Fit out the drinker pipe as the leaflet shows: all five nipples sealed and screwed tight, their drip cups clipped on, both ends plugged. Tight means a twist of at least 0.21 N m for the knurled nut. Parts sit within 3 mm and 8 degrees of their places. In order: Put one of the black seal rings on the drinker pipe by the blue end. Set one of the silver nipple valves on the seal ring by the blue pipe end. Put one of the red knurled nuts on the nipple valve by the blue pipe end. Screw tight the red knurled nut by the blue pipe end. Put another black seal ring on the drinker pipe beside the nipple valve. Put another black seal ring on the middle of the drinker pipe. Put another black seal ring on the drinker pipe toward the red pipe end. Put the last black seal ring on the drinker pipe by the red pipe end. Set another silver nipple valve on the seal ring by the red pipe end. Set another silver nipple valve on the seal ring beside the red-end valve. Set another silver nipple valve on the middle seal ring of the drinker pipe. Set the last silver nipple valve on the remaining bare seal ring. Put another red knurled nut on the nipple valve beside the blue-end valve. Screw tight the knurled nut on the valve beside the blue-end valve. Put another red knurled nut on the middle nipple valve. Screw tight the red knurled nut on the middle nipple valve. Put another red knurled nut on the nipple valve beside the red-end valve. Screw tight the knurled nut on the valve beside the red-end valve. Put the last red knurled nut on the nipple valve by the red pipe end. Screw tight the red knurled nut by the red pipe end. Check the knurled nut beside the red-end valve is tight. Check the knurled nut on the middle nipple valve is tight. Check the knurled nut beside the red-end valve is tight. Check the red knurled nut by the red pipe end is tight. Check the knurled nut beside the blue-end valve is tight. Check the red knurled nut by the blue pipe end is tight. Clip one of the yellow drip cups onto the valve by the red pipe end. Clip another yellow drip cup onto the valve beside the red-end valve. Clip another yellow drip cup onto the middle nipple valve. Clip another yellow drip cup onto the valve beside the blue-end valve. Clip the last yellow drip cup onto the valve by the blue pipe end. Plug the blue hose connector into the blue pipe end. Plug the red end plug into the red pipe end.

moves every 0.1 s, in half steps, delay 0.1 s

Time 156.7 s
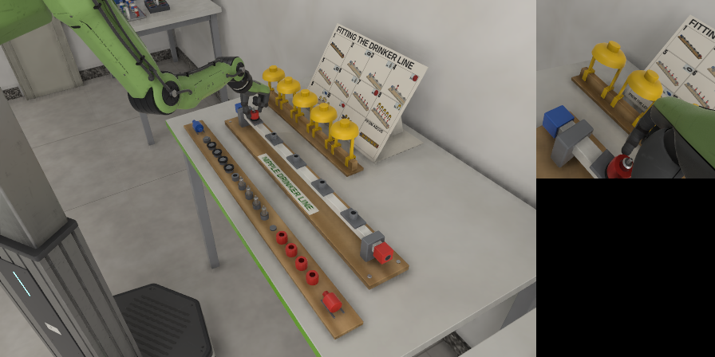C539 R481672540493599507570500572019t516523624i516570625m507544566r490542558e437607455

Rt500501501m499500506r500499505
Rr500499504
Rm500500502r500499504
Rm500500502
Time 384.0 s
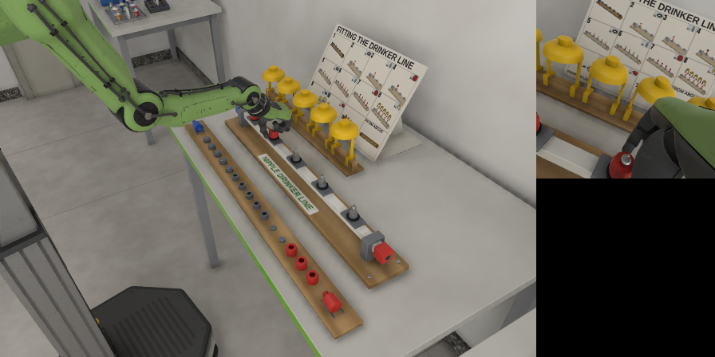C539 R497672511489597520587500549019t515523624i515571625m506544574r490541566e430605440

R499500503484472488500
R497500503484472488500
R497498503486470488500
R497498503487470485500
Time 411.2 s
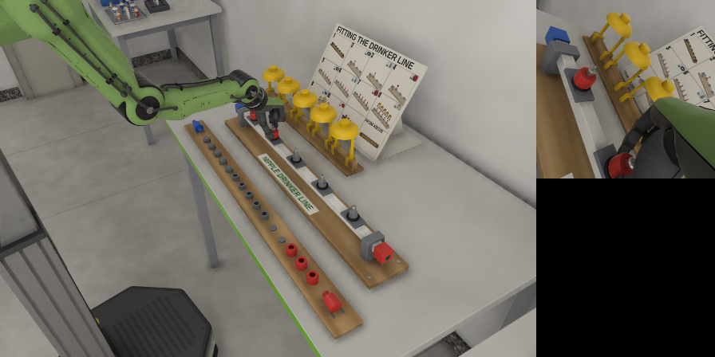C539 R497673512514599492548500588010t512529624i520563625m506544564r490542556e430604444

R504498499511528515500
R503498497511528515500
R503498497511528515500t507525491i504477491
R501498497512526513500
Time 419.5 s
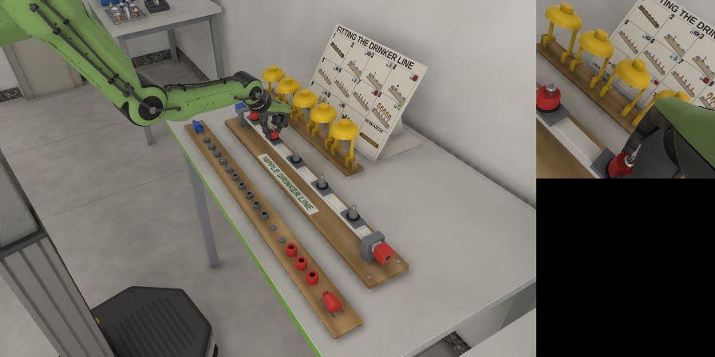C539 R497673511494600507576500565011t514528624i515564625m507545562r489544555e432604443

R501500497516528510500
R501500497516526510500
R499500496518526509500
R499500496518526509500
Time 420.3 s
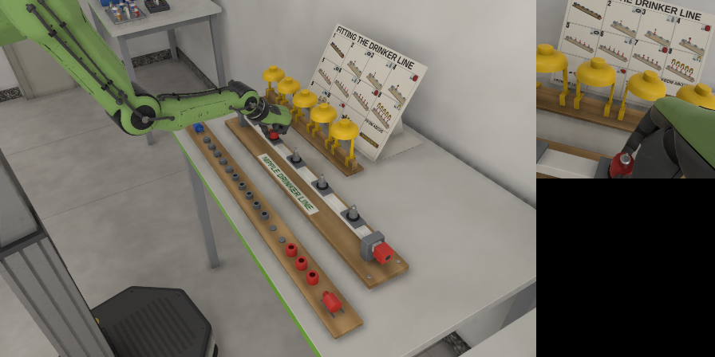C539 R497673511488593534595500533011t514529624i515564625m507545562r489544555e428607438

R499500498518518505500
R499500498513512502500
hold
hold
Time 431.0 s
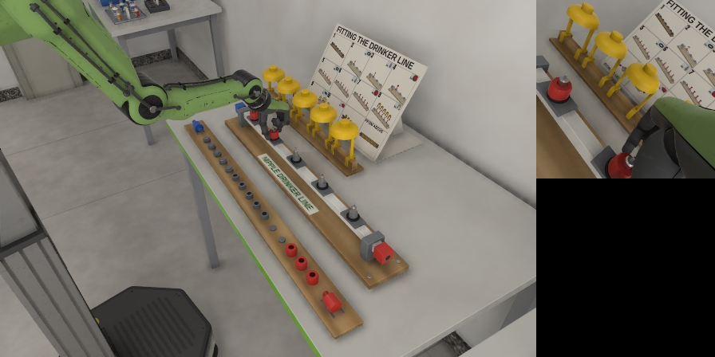C539 R497673511501600498564501577019t515523624i515571626m506543574r490540566e432604444

R496500501489472485500
R496502501488472483500
R496502501490472482500
R496502501490472480500
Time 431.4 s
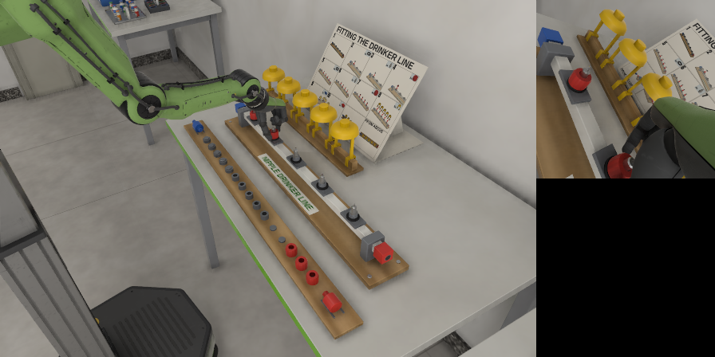C539 R497673512514599492547500588019t515523624i515571626m506543574r490540566e431604444

R496500499492474480500
R494500500492474480500
R494500500493474477500
R496502499495476476500
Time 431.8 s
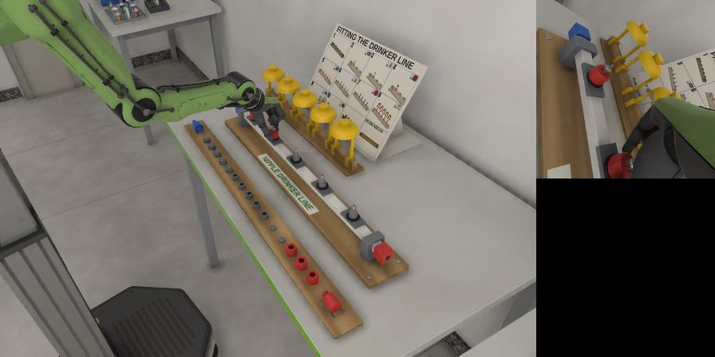C539 R496673511530595490530501595019t515523624i515571626m506543574r490540566e428605444

R496502499495480478500
R497502499496482480500
R497502499
R500500500499496496500
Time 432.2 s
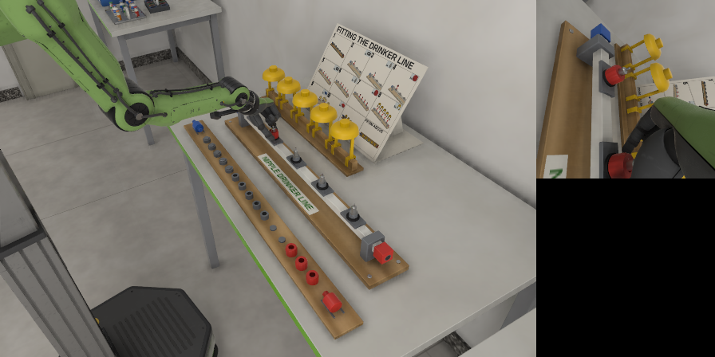C539 R496673511545589492516500599019t515523624i515571626m506543574r490540566e424606442

hold
hold
Rt500504500i500495500
hold
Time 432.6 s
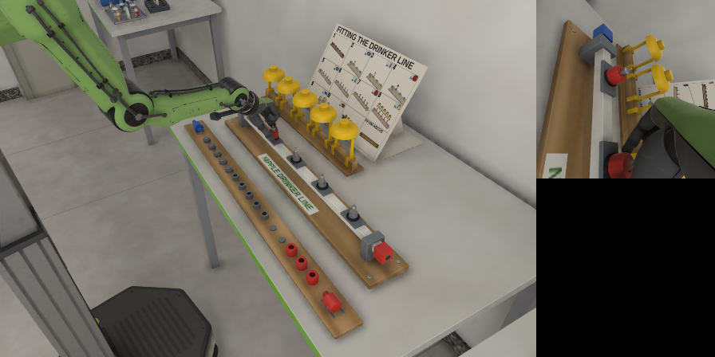C539 R496673511546589492516501599019t515523624i515571626m506543574r490540566e424606442

Rt500504500i500494500
Rt500504500i500494500
Rt500504499i500494498
Rt501513496i502486495m500500497r500501498
Rt502522493i504477492r500500497
Rt503524492i504476491m500500497r500500497
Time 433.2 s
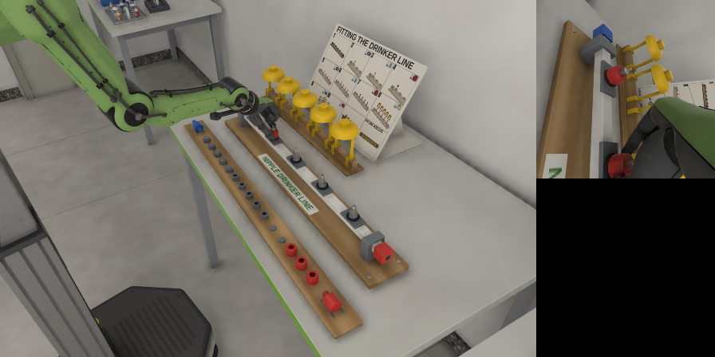C539 R496673511546589492516501599013t515527624i515565625m506543574r490540565e424606442

R499498498501504504500t503524492i504476491m500500497r500500497
R500498500503510510500m500500497r500500497
R502498499503516518500m500500497r500500497
R502498499505520522500m500500497r500500497
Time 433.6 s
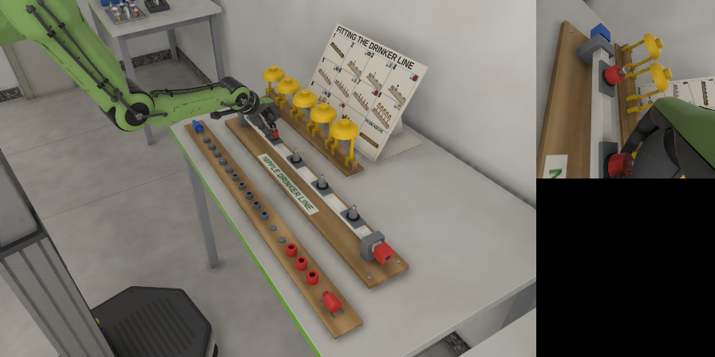C539 R497673511543590492519500598011t515528624i516564625m506544569r490540561e425606442

R503498501505522524500
R503498501506524521500m500500497r500501497
R502498499508524520500
R502498499508526520500t504524492m500500497
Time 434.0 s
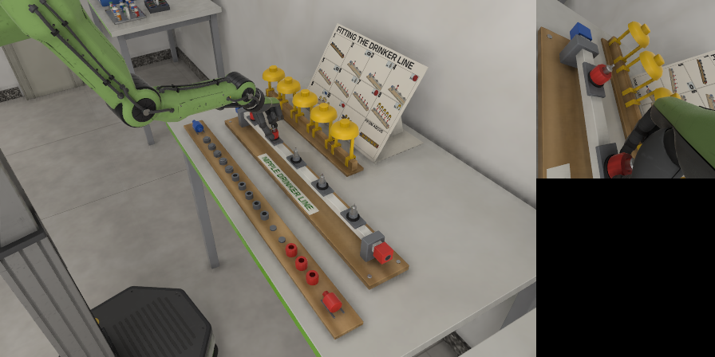C539 R497673511527596490533500594011t514528624i517564625m506544566r490541558e428605444

R504498499508526519500m500501498r500501499
R502498499508526519500
R502498499510528518500
R502498499511528515500
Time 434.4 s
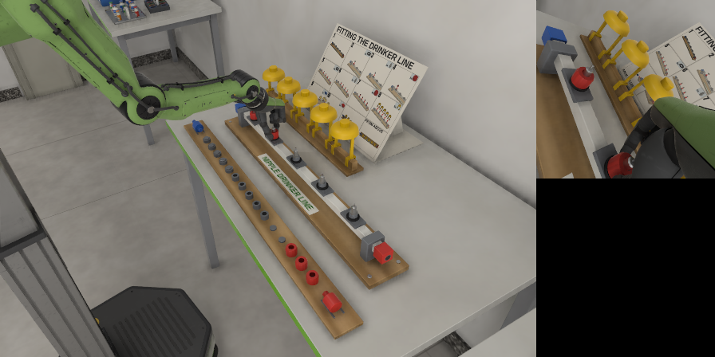C539 R497673511513599492550500587011t514528624i517564625m506544563r490542556e431604444

R502498499511528515500
R502498499511528515500
R502498499512528513500
R501498497512526513500t506524492r500501500
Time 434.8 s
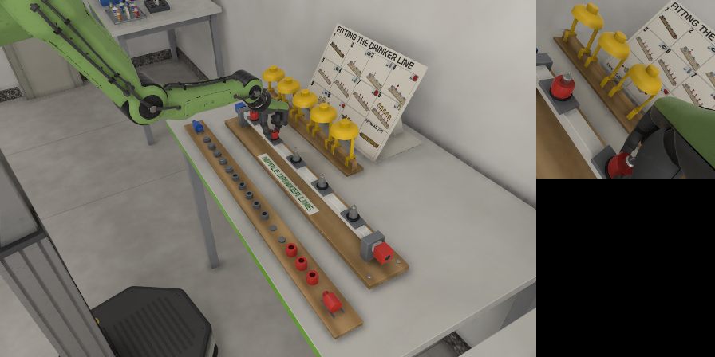C539 R497673511500600499566501575011t514528624i517564625m506545563r490542556e432604444

R501498497514526512500
R501498497514528512500
R499498498516528512500
R499500498516528510500
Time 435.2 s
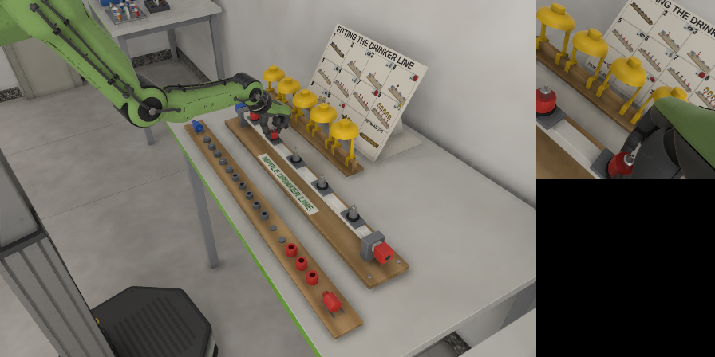C539 R497673511492599509579500561011t515528624i517564625m506545563r490543556e432604442

R500498500516526510500
R500498500518526509500
R500498500519526509500
R499498498519526509500
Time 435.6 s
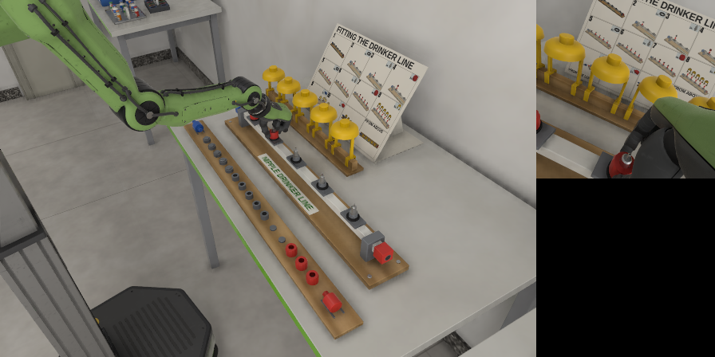C539 R497673511488597522589501545011t514528624i517564625m506545563r490543556e430605440

R499500498521526506500
R499500498521524506500t507524491
R499500498520522504500
R500500500518518505500
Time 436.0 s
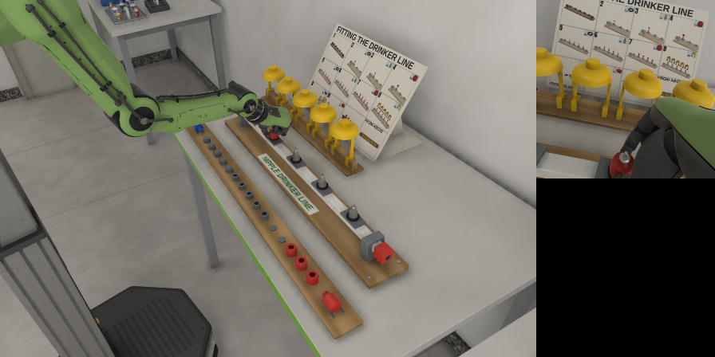C539 R497673511488592538596501529011t515529624i517564625m506545563r490543556e428607437

R500498500513514502500
R501498502
hold
hold
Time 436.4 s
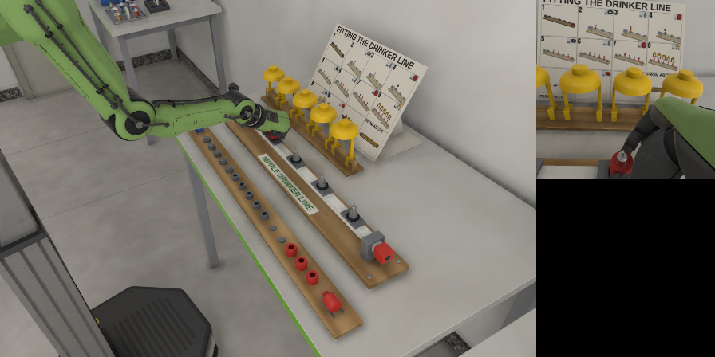C539 R497673511490588547598501519011t516529624i517564625m506545563r490543556e426608436

Rt503512497i501488497
Rt500499500i500499500
Rt500499500i500501500
Rt500498500i500503500
Rt501498500i501504500
Rt501498500
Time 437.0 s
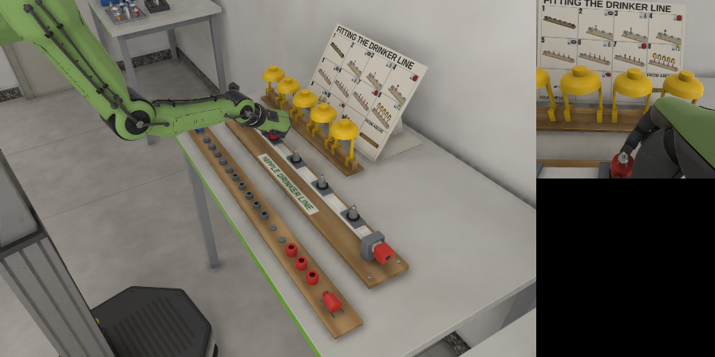C539 R497673511490588547598500519016t515525624i516567625m506545563r490543556e426608436

R500500500500500500500t501498500i500501500
Rm500500501
R500500500496496499500t500499500i499501500m500499505r500498505
R499500503489488497500t499499500i499502500m500498507r500497506
R499498504482480495500i499502500m500499507r500498507
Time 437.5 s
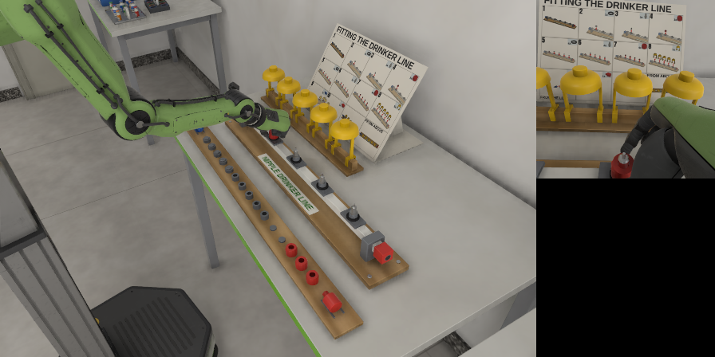C539 R497673511490588546598500520018t516523624i517569625m506544565r490542557e427608436

R499498504477476494500t499500500i499501500m500500506r500499505
R501498504477474493500m500501504
R501498504479472492500r500500502
R499500504481472491500
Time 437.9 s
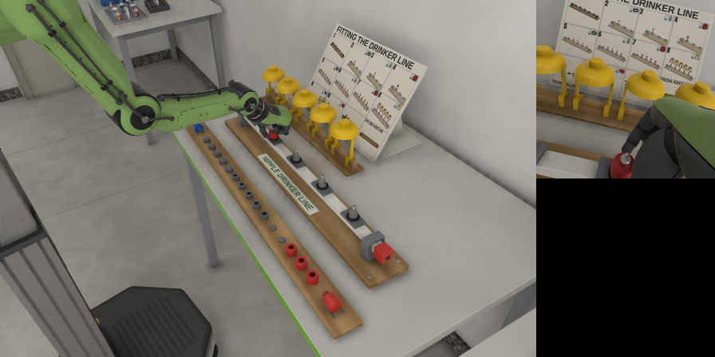C539 R497673511488594532594500535019t515523624i515571625m506543573r490540565e429606439

R497500505482472491500
R497500503482472489500
R499500503482472489500
R499498503484472488500
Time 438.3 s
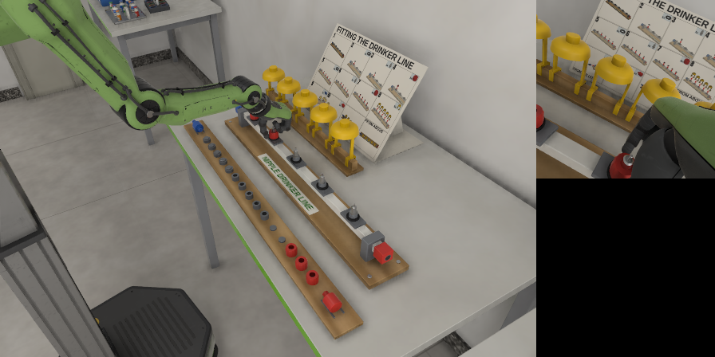C539 R497673511490598516585500553019t515523624i515571625m506544574r490540566e431605441

R499498504484472488500
R497500503486470488500
R497500503485470486500
R495500504487472485500
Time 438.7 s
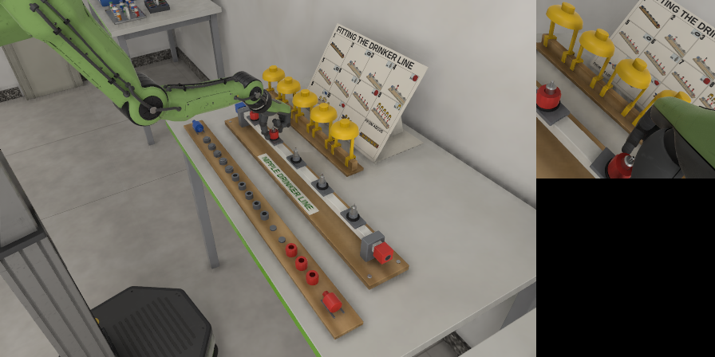C539 R497673511496600503572500569019t515523624i515571625m506544574r490540566e432604443

R497498503487472485500
R497500503489472485500
R496500501488472483500
R494502502488472483500
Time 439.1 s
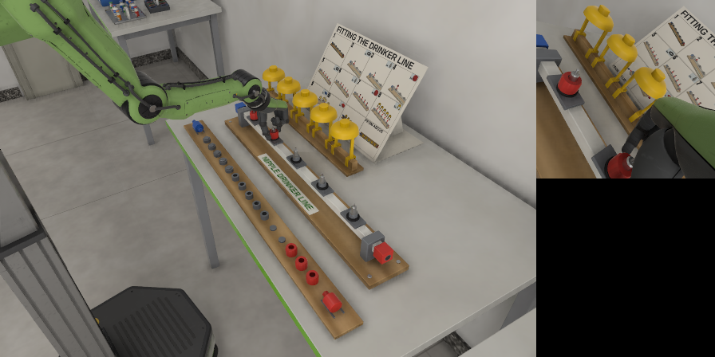C539 R497673512507600495556500583019t515523624i515571625m506544574r490540566e431604444

R494500502490472482500
R494500500492472480500
R496500499492474480500
R496500499493474477500
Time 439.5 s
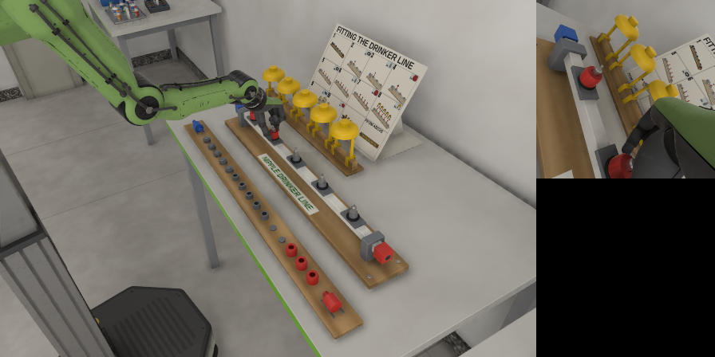C539 R496673512522597490539500592019t515523624i515571625m506544574r490540566e429604444

R496502499493474477500
R493504498493478477500
R496502501495480478500
R498502501497486484500
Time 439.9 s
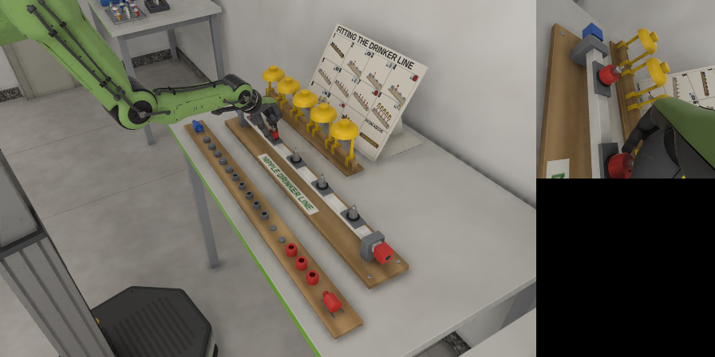C539 R496673511539592491522500598019t515523624i515571625m506544574r490540566e426606443

R500500500
hold
hold
Rt500504500i500495500
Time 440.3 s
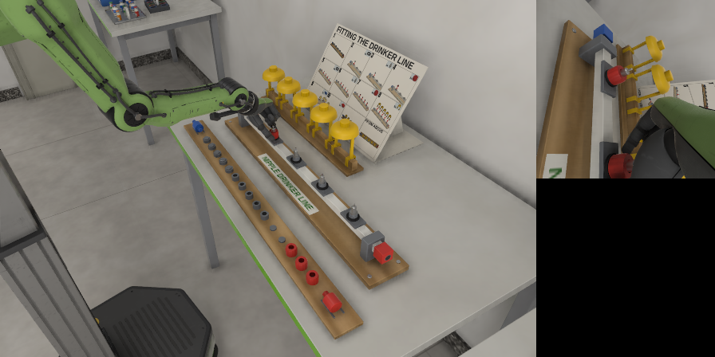C539 R496673511546588492516500599019t515523624i515571625m506544574r490540566e424606442

hold
Rt500504500i500495500
Rt500503500i500495500
Rt499500500i500498499
Rt500509498i501489497m500500499r500500499
Rt501519494i503481493m500500497r500500497
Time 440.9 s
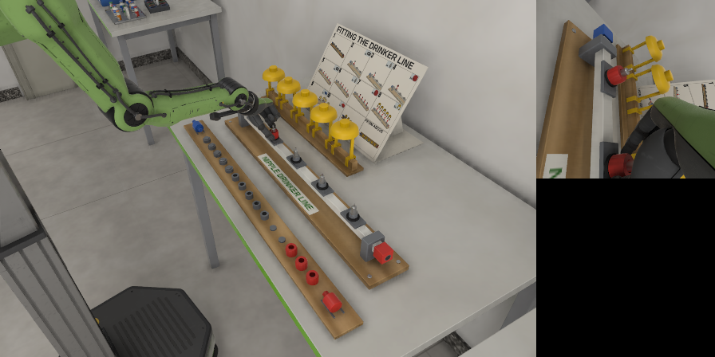C539 R496673511546589492516500599014t515526624i515566626m506544574r490540566e424606442

Rt502525492i504476491
R500500500501504504500m500500497r500500497
R500498500501510510500t502524492i504476491m500500497r500500497
R503498501503516518500i503476491m500500497
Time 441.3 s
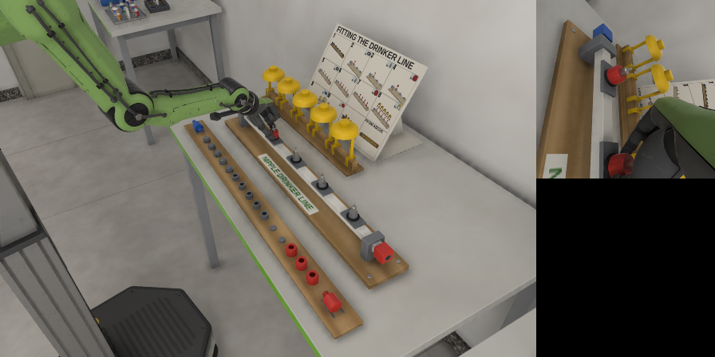C539 R496673511545589492517500599011t515528624i516564625m506544571r490540563e424606442

R503498501505520522500m500500497r500500497
R503498501505522522500
R504498501506524521500t504524491m500500497r500501497
R506498500508526520500
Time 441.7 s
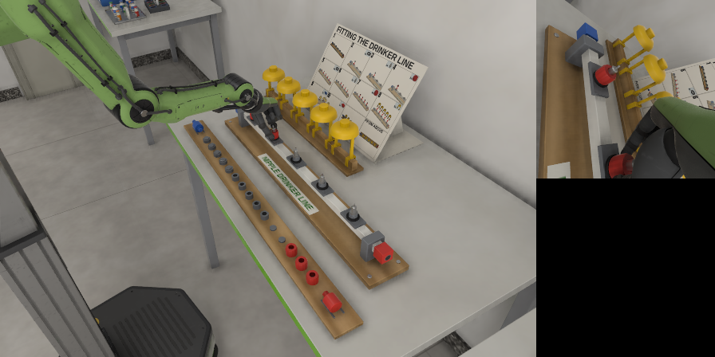C539 R496673512531595490529500596011t514528624i515564625m507544567r490540559e427605444

R506498498508526520500t505524491m500500497
R504498499508526519500m500501498r500501499
R504498499510526518500
R504498499509526516500
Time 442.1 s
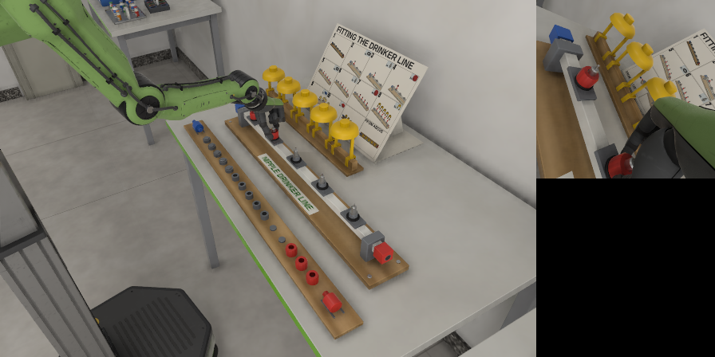C539 R497673512516598492546500589011t514528624i515564625m507544564r490541557e430604444

R504498499511526515500r500501499
R502498499511528515500
R502498499511528515500
R501498497513528515500
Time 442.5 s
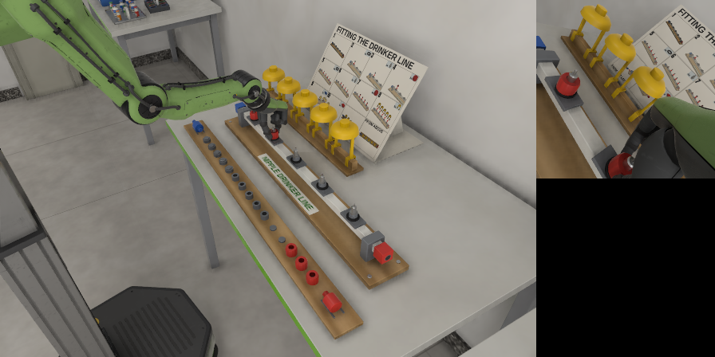C539 R497673512503600497562500579011t514528624i515564625m507545563r490543556e432604444

R501498497512528513500
R501498497514528512500
R501498497514526512500
R501498497514526510500
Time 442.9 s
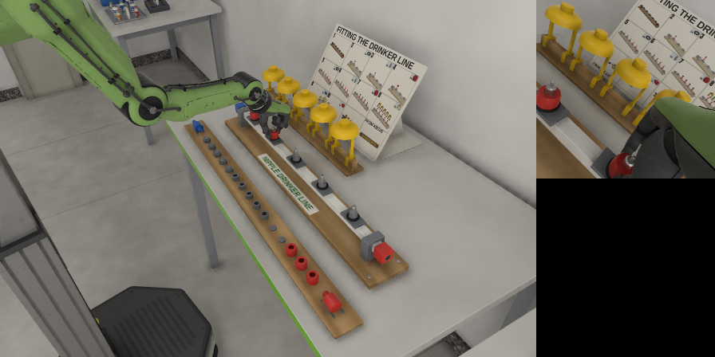C539 R497673512494600507576500565011t514528624i515564625m507545563r490543556e432604443

R501498497516526510500
R501498497518528509500
R501500496518528509500t506524492i504477491
R499500496518526509500
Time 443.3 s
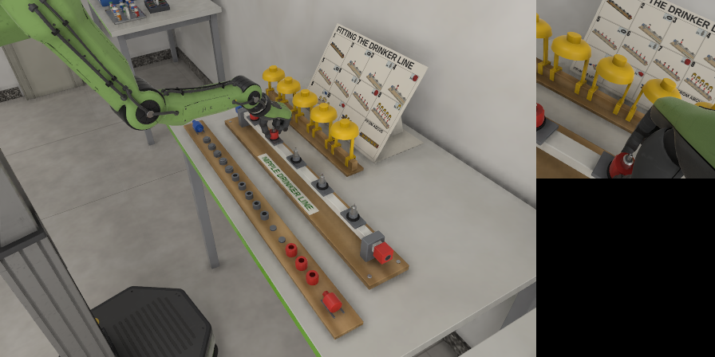C539 R497673511489597519587500549011t514528624i515564625m507545563r490543556e431605441

R499500496518526509500
R499500496519524509500
R499500496521524506500
R499500496520522504500
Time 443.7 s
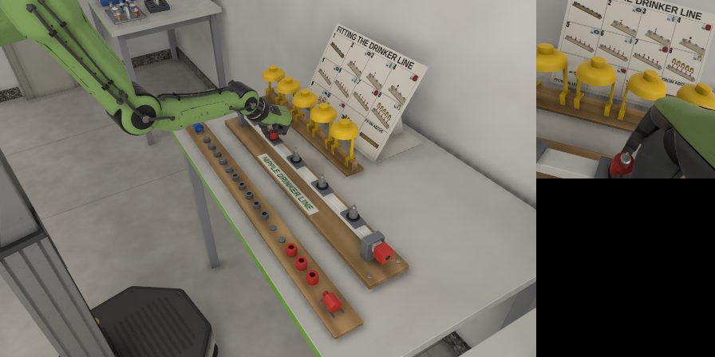C539 R497673511488593534595501533011t515529624i515564625m507545563r490543556e429606438

R499500498518518505500
R499500498512512505500
R500498500507506502500
hold
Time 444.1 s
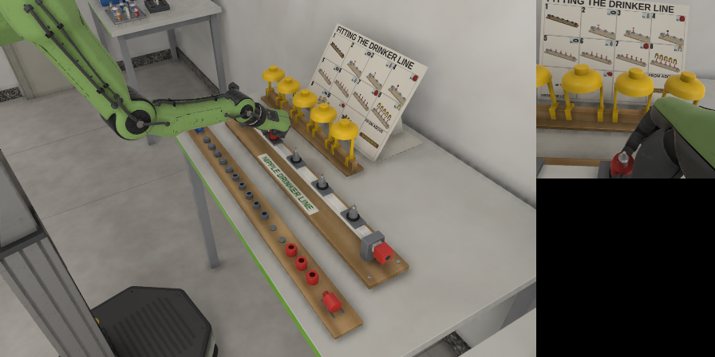C539 R497673511490588546598500520011t515529624i515564625m507545563r490543556e427608436

hold
R498498501500500500500
hold
Rt503512497i502488497
Rt500499500i500499500
Rt500499500i500501500
Rt500498500i500502500
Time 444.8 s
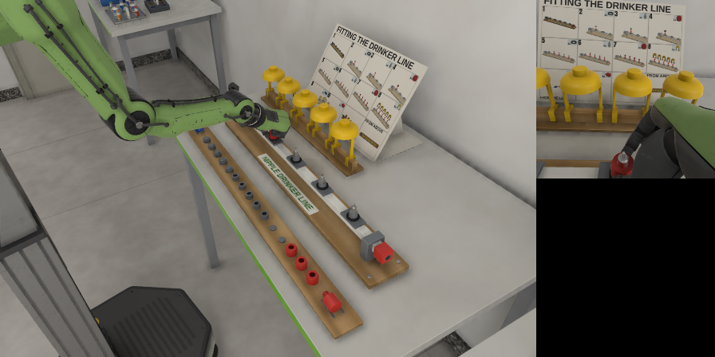C539 R497673511491588547598500519013t515527624i515565626m507545563r490543556e426608436

Rt500497500i500503500
Rt500496500i500504500m500500502r500499502
R500502500m500499506r500499505
Rm500500506r500499505
R501500502496496499500i500501500m500500506r500499506
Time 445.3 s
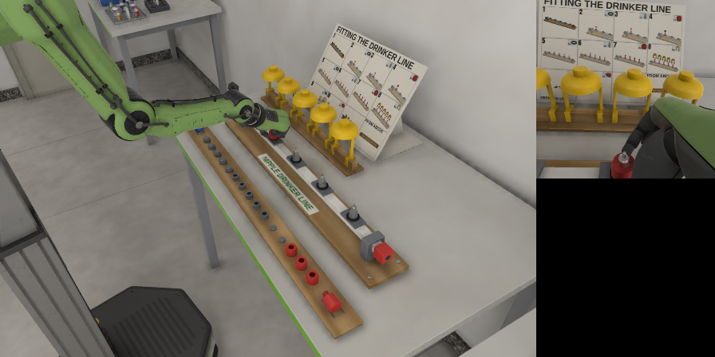C539 R496673511490588547598500519019t514523624i515570625m507544566r490542558e426608436

R501498502487488498500m500500502r500499505
R501498504482480495500m500500502r500499504
R501498504479476494500m500500502
R499500504477474493500r500500501
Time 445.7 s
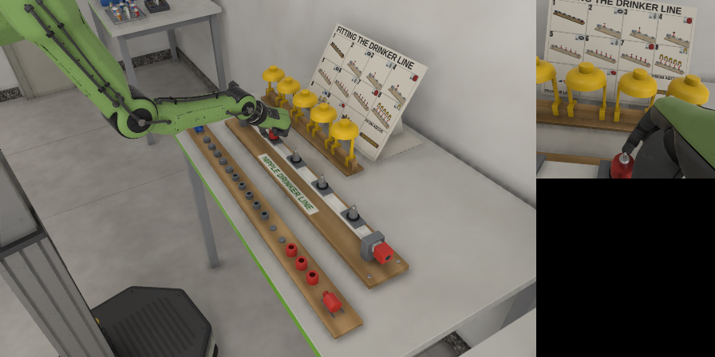C539 R497673511489591540596500527020t514522624i515571626m507544571r490541565e428607437

R499498504479472492500m499500502r500500501
R499498504481472491500
R499498504481472491500m500500502
R499500504482472489500
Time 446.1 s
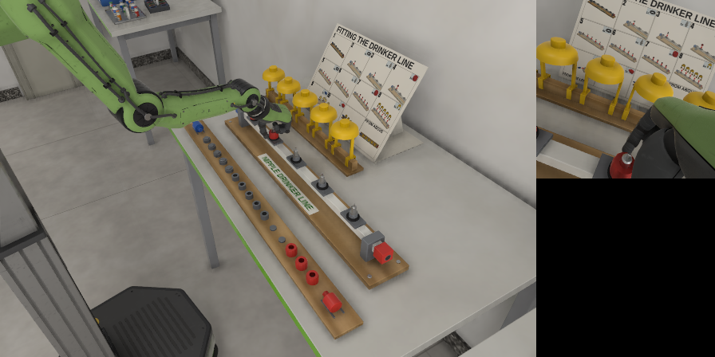C539 R497673511488596524590500544020t514522624i515571626m506544573r490540566e430605440

R499500503484472488500
R497500503484472488500
R497498503484472488500
R497500503486470488500
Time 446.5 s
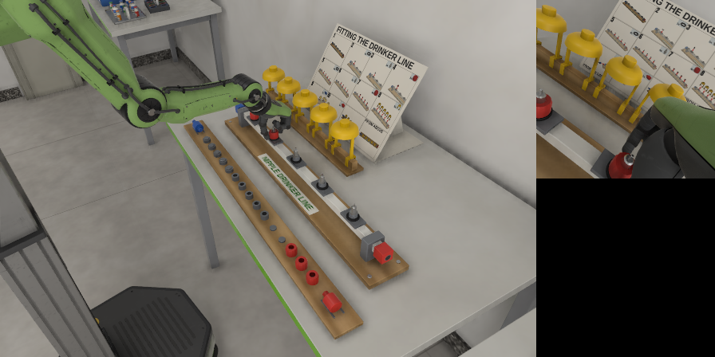C539 R497673511493599509579500561020t514522624i515571626m506544574r490540566e432604442

R497500503485470486500
R497500503487470485500
R497500503487472485500
R496500501489472485500
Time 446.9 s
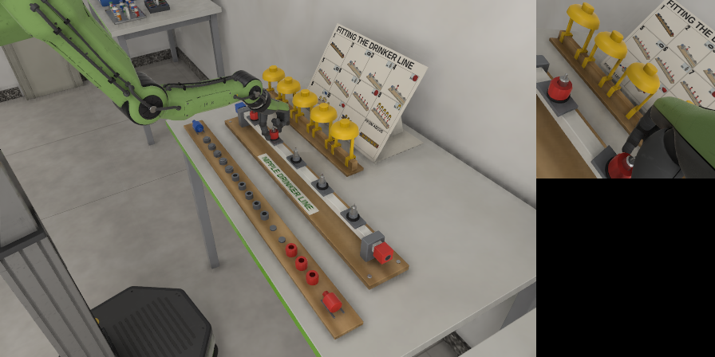C539 R497673511502600498564500577020t514522624i515571626m506544574r490540566e432604444

R496500501489472485500
R496502501490472482500
R496502501490472482500
R496502499490472480500
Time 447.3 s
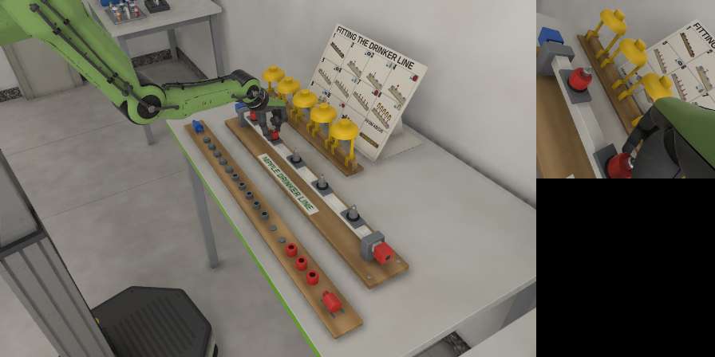C539 R497673512514599492548500588020t514522624i515571626m506544574r490540566e431604444

R494502500492474480500
R494502500494474479500
R494502500493476477500
R495502497493476477500m499499500
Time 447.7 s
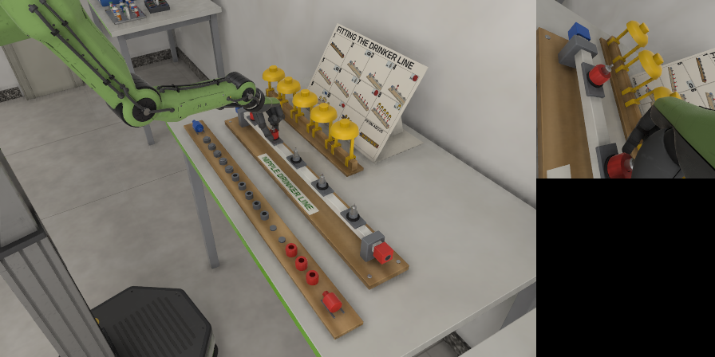C539 R497673512530595490530500595020t514522624i515571626m506544574r490540566e428605444

R496502499495480478500
R498502501497486484500
R498500501500494492500
hold
